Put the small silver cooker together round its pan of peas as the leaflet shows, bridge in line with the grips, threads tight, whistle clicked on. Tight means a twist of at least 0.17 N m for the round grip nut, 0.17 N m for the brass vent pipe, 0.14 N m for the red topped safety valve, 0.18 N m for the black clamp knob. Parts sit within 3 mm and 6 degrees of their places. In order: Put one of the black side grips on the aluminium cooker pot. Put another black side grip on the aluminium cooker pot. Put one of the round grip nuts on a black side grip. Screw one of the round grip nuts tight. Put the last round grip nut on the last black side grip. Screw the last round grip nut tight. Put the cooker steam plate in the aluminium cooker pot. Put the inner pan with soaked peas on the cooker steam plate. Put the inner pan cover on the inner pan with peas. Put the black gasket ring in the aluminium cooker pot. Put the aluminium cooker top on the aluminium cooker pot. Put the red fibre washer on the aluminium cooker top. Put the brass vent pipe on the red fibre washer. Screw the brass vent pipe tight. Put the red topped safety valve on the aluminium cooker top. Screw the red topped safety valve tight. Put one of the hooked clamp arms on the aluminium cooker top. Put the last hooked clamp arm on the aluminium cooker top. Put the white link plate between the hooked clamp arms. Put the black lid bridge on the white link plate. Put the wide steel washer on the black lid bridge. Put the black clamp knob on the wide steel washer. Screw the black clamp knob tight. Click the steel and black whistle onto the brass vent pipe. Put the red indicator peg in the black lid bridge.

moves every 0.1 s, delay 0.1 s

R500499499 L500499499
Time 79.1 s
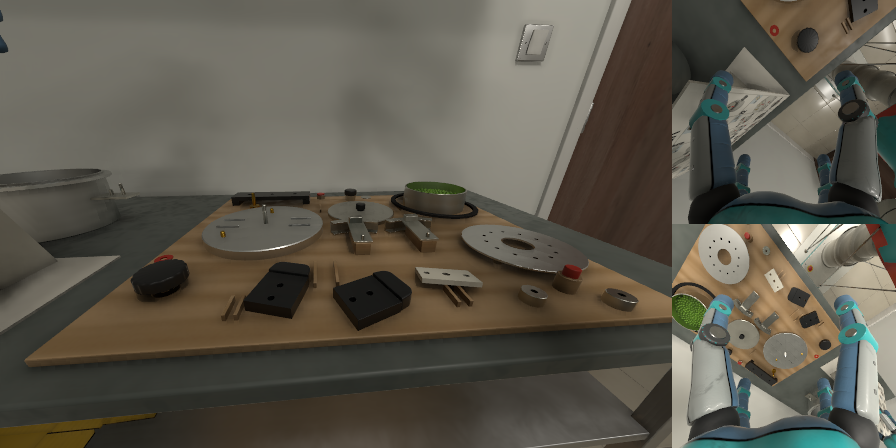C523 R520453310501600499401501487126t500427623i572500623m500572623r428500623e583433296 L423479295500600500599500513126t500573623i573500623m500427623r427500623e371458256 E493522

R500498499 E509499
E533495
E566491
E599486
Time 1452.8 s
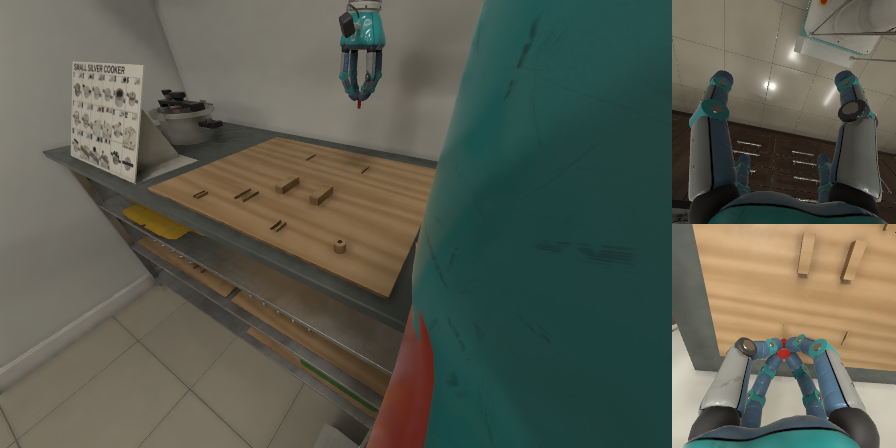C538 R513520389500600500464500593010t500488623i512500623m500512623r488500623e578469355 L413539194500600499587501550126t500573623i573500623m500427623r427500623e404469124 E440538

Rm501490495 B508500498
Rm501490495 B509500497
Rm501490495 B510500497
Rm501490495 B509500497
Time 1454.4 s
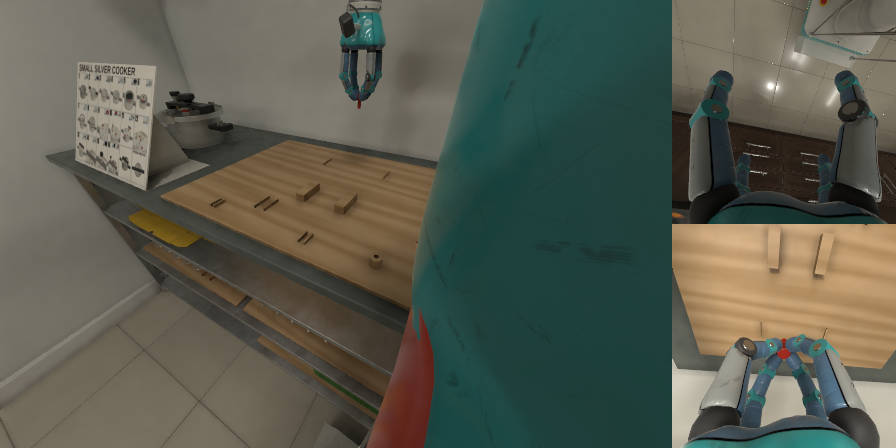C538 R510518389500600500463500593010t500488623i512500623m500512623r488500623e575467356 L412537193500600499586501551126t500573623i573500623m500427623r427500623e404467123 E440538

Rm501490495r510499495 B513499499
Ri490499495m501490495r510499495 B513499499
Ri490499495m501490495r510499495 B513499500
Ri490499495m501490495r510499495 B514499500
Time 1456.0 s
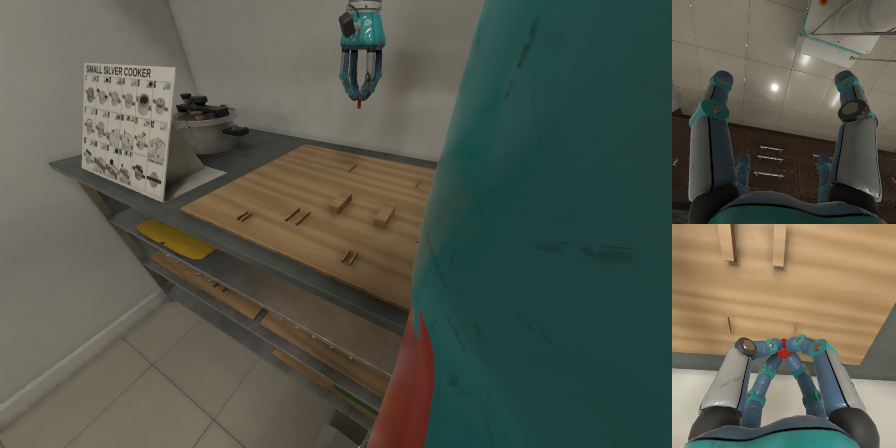C538 R513520389500600500463500593010t500488623i512500623m500512623r488500623e578469356 L414539193500600499586501550126t500573623i573500623m500427623r427500623e406469123 E440538

Ri490499495m501490495r510499495 B516499500
Ri490499495m501490495r510499495 B516499500
Ri490499495m501490495r510499495 B517499501
Ri490499495m501490495r510499495 B517499501
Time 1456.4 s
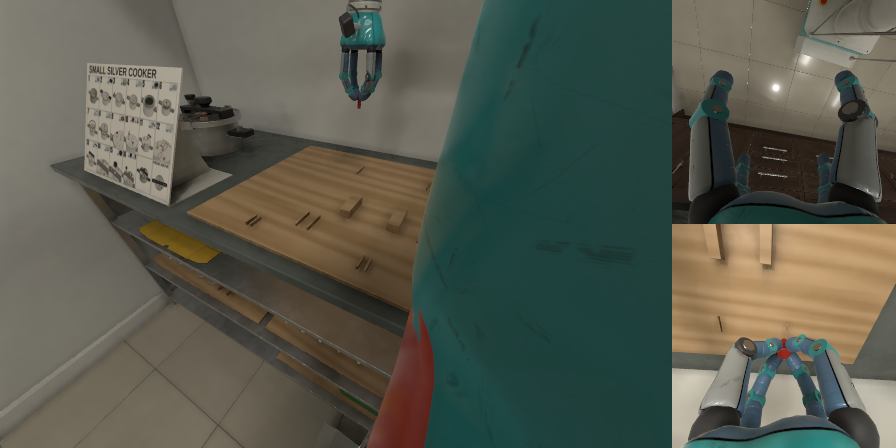C538 R516520388500600500464500593010t500488623i512500623m500512623r488500623e581470354 L416540193500600499587501550126t500573623i573500623m500427623r427500623e408469122 E440538

Ri490499495m501490495r510499495 B517499501
Ri490499495m501490495r510499495 B517499500
Ri490499495m501490495r510499495 B517499501
Ri490499495m501490495r510499495 B517498502
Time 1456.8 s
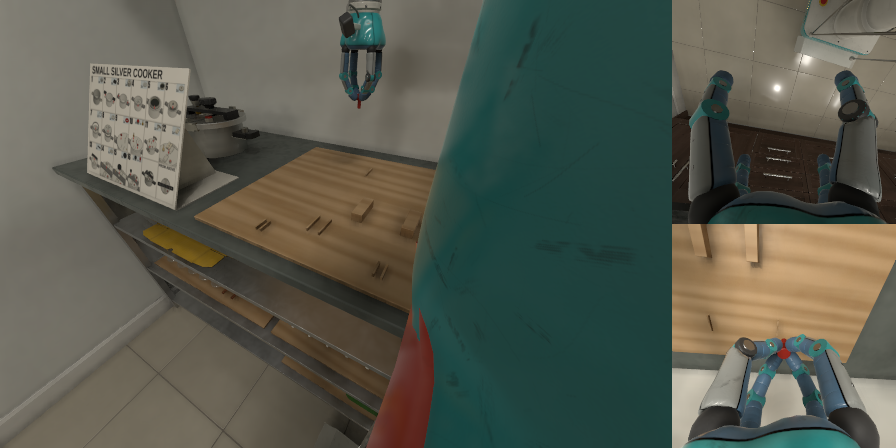C538 R512520390500600500463500593010t500488623i512500623m500512623r488500623e577470356 L413539194500600499586501550126t500573623i573500623m500427623r427500623e405469124 E440538

Ri490499495m501490495r510499495 B517498502
Ri490499495m501490495r510499495 B517498503
Ri490499495m501490495r510499495 B518498504
Ri490499495m501490495r510499495 B518498504
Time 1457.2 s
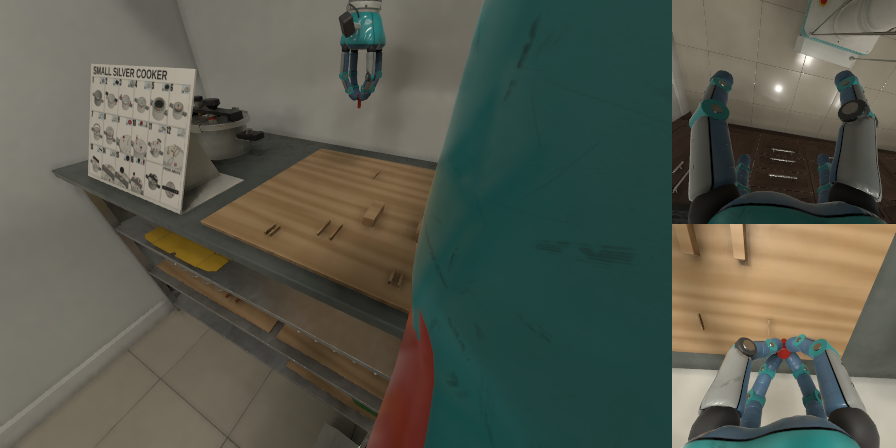C538 R513519390500600500463500593010t500488623i512500623m500512623r488500623e578468357 L415538194500600499586501551126t500573623i573500623m500427623r427500623e407468123 E440538

Ri490499495m501490495r510499495 B517498505
Ri490499495m501490495r510499495 B518498504
Ri490499495m501490495r510499495 B518498504
Ri490499495m501490495r510499495 B518498505
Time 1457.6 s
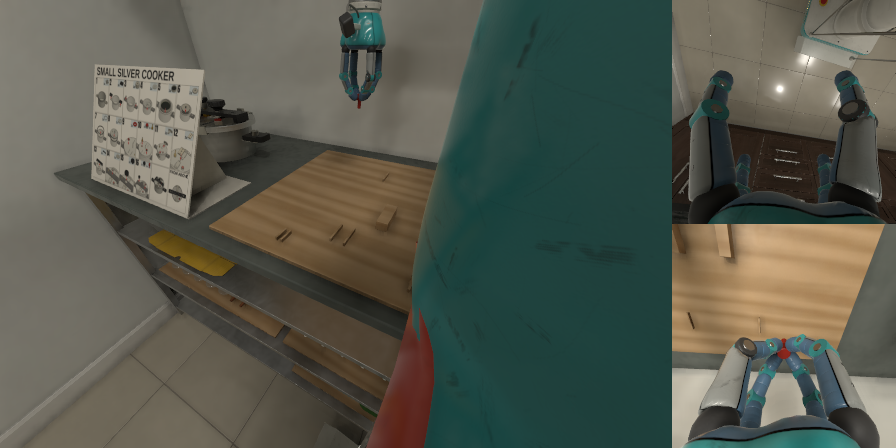C538 R509519389500600500463500593010t500488623i512500623m500512623r488500623e574468356 L412538193500600499586501551126t500573623i573500623m500427623r427500623e404468123 E440538

Ri490499495m501490495r510499495 B518498505
Ri490499495m501490495r510499495 B518498505
Ri490499495m501490495r510499495 B518499504
Ri490499495m501490495r510499495 B518499504
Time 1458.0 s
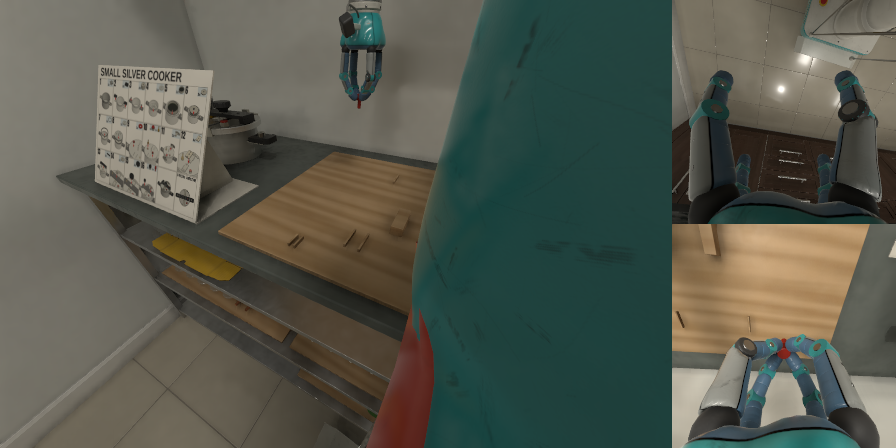C538 R513519389500600500463500593010t500488623i512500623m500512623r488500623e578468356 L414538193500600499586501550126t500573623i573500623m500427623r427500623e407468123 E440538

Ri490499495m501490495r510499495 B518499504
Ri490499495m501490495r510499495 B518499503
Ri490499495m501490495r510499495 B518499503
Ri490499495m501490495r510499495 B518499503
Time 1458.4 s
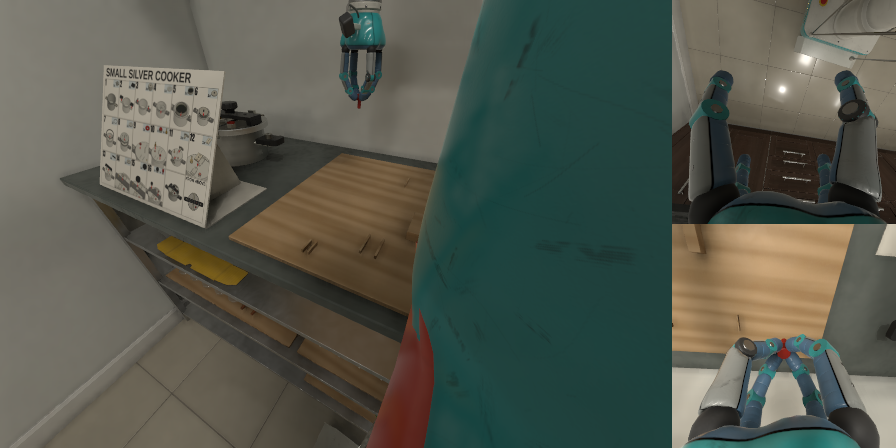C538 R512518388500600500463500593010t500488623i512500623m500512623r488500623e577467355 L413537192500600499586501550126t500573623i573500623m500427623r427500623e406467122 E440538

Ri490499495m501490495r510499495 B518499503
Ri490499495m501490495r510499495 B517499503
Ri490499495m501490495r510499495 B517499503
Ri490499495m501490495r510499495 B518499503
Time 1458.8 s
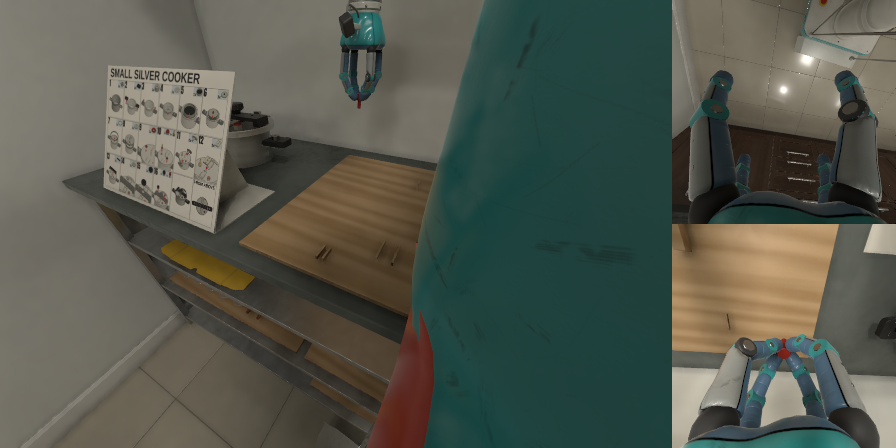C537 R514517388500600500462500593010t500488623i512500623m500512623r488500623e579466355 L416536191500600499586501551126t500573623i573500623m500427623r427500623e409466121 E440538

Ri490499495m501490495r510499495 B518499503
Ri490499495m501490495r510499495 B518499503
Ri490499495m501490495r510499495 B518499503
Ri490499495m501490495r510499495 B517499503
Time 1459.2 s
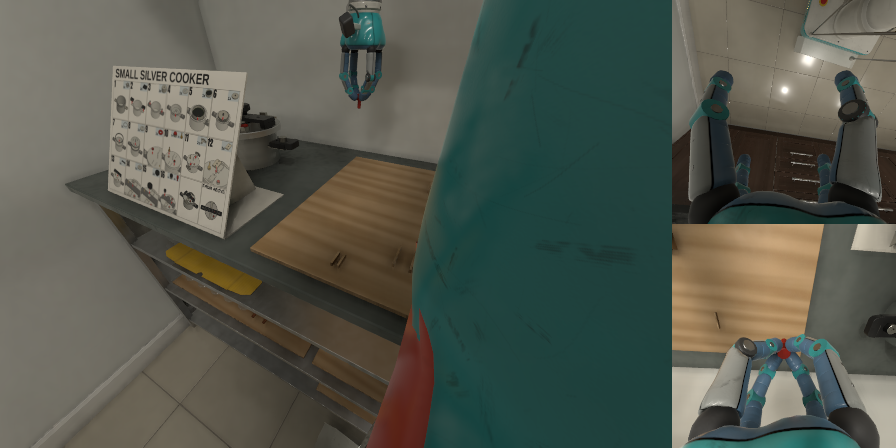C539 R514516385500600500464500593010t500488623i512500623m500512623r488500623e579466352 L414535190500600499587501550126t500573623i573500623m500427623r427500623e406465120 E440538

Ri490499495m501489495r510499495 B517499503
Ri490499495m501489495r510499495 B518499502
Ri490499495m501490495r510499495 B518499502
Ri490499495m501490494r510499495 B517499503
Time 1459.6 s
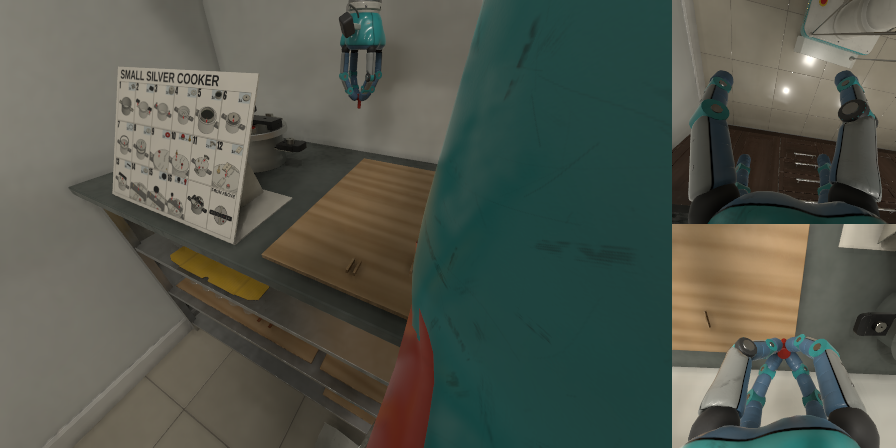C538 R507522389500600500463500593010t500488623i512500623m500512623r488500623e572471356 L409541193500600499586501550126t500573623i573500623m500427623r427500623e401471123 E440538

Ri490499495m501490494r510499495 B517499504
Ri490499495m501490495r510499495 B517499503
B517499503
B517499503
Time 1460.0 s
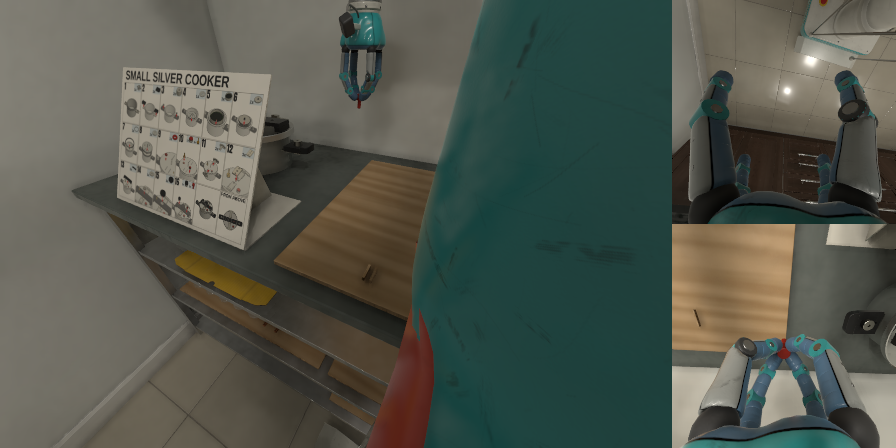C538 R512521384500600500463500593010t500488623i512500623m500512623r488500623e577470351 L413540189500600499586501550126t500573623i573500623m500427623r427500623e405470119 E440538

B516499503
Ri490499495m501490495r510499495 B516499502
Ri490499495m501490495r510499495 B517499502
Ri490499495m501490495r510499495 B516499502
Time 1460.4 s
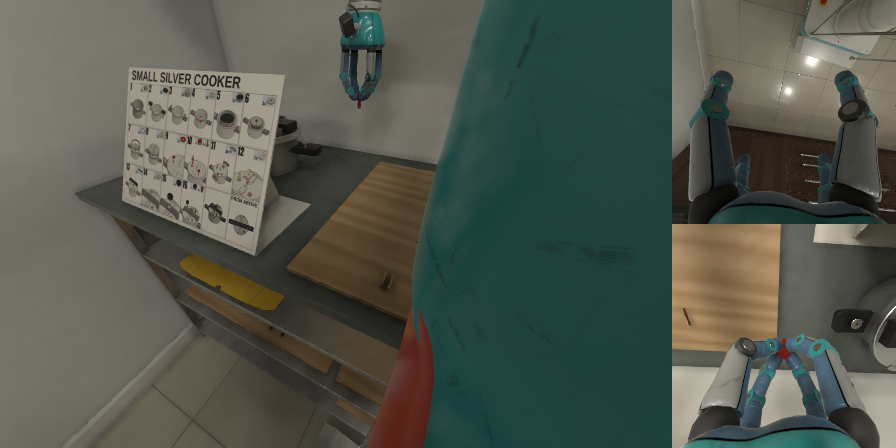C538 R510516389500600500463500593010t500488623i512500623m500512623r488500623e574465356 L411535193500600499587501550126t500573623i573500623m500427623r427500623e402465124 E440538

B516499503
B516499502
B516499502
B515499502
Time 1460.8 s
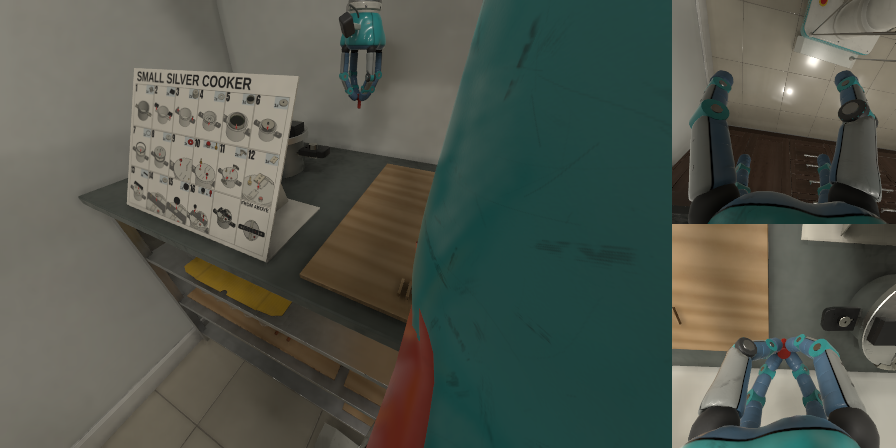C538 R510519390500600500463500593010t500488623i512500623m500512623r488500623e575468356 L410538194500600499587501550126t500573623i573500623m500427623r427500623e402468124 E440538

B515499502
B515499502
B515499502
B515499502
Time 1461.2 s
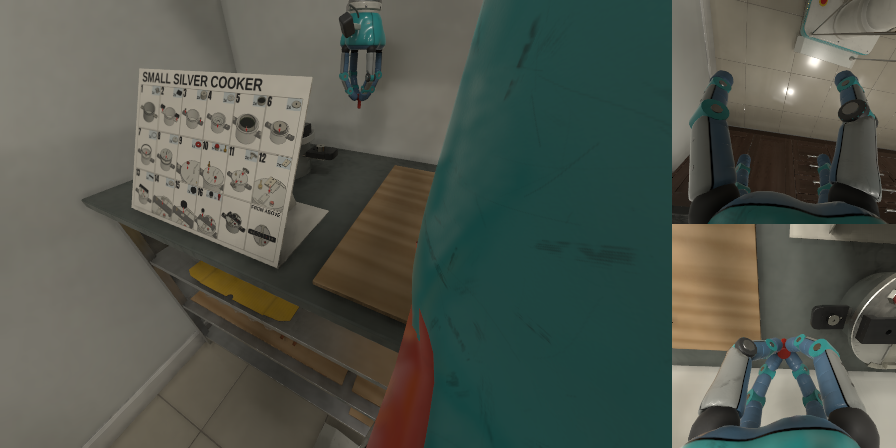C538 R506518388500600500462500593010t500488623i512500623m500512623r488500623e571468356 L408537192500600499586501551126t500573623i573500623m500427623r427500623e401467122 E440538

B515499502
B514499502
B514499502
B514499501
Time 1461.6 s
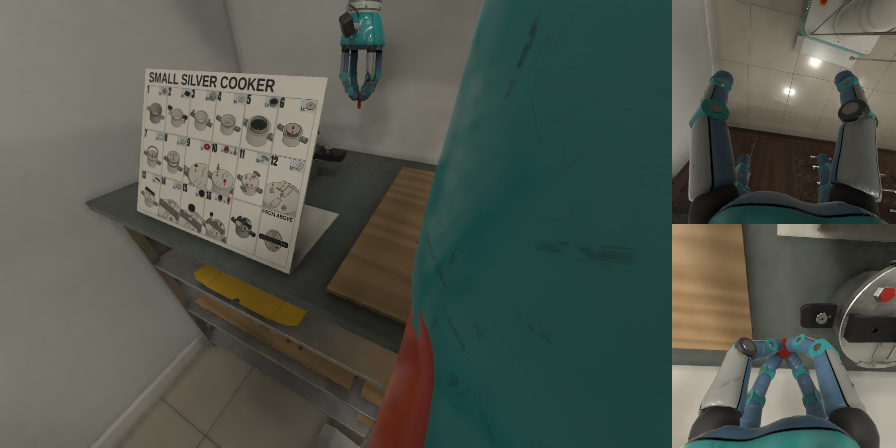C538 R507521388500600500463500593010t500488623i512500623m500512623r488500623e572471355 L409540192500600499586501551126t500573623i573500623m500427623r427500623e402470121 E440538

B514499501
B513499501
B513499501
B513499501
